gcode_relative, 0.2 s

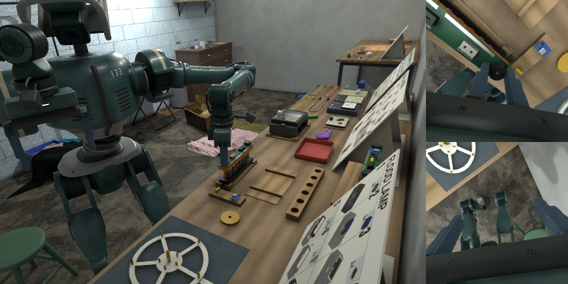R 379 -161 1083, 0 0 -100, 0 -100 0, 110. L 361 264 894, 0 0 -100, 76 -65 0, 25. Base. Camera 969 -195 1328, -74 51 -44, 59 80 -6

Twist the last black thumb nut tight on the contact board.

T2 G91 G1 X-0.1 Y0.0 Z0.0 A0.1 B-0.3 C-25.7 S0.4
